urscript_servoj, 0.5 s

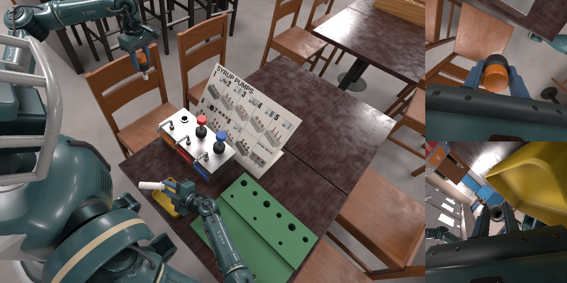R joints 50 62 -90 119 -46 33 -150, 283 -62 62, -14 91 -39, -49 -40 -77, 24. L joints 117 52 -101 90 -71 98 139, 481 283 306, 1 -5 -100, -98 -18 0, 44. Torso joints 340. Base. Camera 122 -376 850, 45 35 -82, 69 -72 7
servoj([0.8647, 1.0774, -1.5685, 2.0726, -0.7990, 0.5688, -2.6174]) # right
rq_move(199) # right
servoj([2.0412, 0.9031, -1.7673, 1.5720, -1.2469, 1.7101, 2.4261]) # left
rq_move(152) # left
set_torso([0.340])
set_base([0.000, 0.000, 0.0000])

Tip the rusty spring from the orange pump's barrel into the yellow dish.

servoj([1.0184, 1.0751, -1.7711, 2.1146, -0.8667, 0.4185, -1.9619]) # right
rq_move(221) # right
servoj([2.0401, 0.9036, -1.7680, 1.5731, -1.2477, 1.7087, 2.4265]) # left
rq_move(177) # left
